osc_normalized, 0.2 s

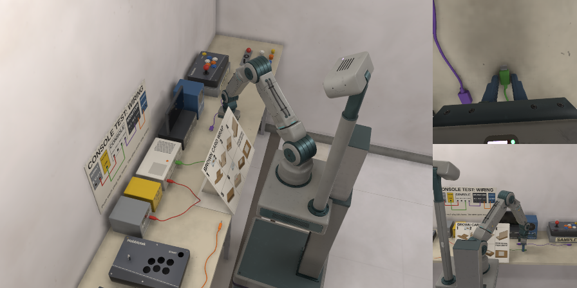R 468 -304 14, 0 0 -100, -100 0 0, 24. Base. Camera 28 1195 1505, 22 -66 -72, -94 -33 1

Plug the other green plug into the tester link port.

[-0.003, -0.001, -0.003, -0.005, -0.001, 0.000, 0.69, 0.000, 0.000, 0.000]
